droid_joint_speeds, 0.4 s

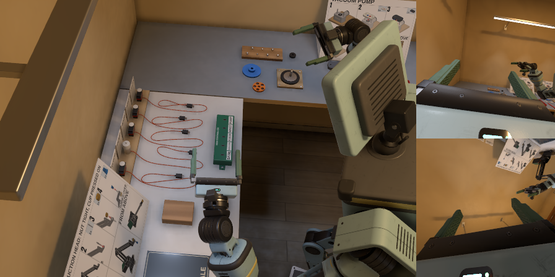R joints 9 55 58 130 111 -64 142, 367 -388 466, 77 63 -10, -61 68 -40, 110. L joints 53 30 -9 112 113 -45 135, 504 145 466, 31 -89 34, -94 -35 -6, 110. Torso joints 467. Base. Camera 323 835 1462, 18 -58 -79, -94 -33 3

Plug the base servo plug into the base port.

[0.00, 0.02, -0.04, -0.03, -0.01, 0.02, -0.02, 0.00, 0.02, -0.02, -0.02, -0.04, 0.00, -0.01, -0.02, 0.00, 0.000, 0.022, -0.007, 0.024]
